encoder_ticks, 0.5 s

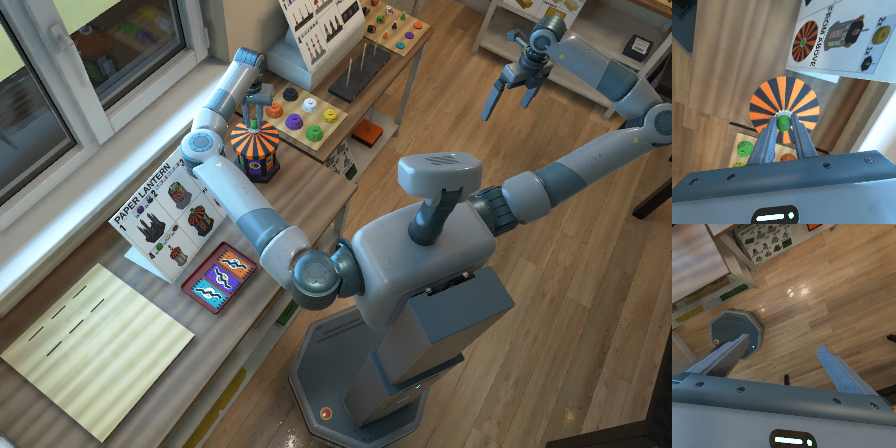R joints 13 112 12 120 -58 100 -148, 360 -484 475, 0 0 -100, 0 -100 0, 128. L joints 90 21 -89 65 -90 91 -166, 749 148 238, 0 0 -100, 50 87 0, 27. Torso joints 737. Base. Camera -291 456 1490, 41 -28 -87, -42 -91 9
2196,3317,2186,3411,1383,3188,370,128,3076,2284,1030,2788,1024,3080,164,27,737,0,0,2048

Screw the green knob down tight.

2196,3317,2186,3411,1383,3188,370,128,3076,2283,1030,2787,1025,3081,164,38,737,0,0,2048
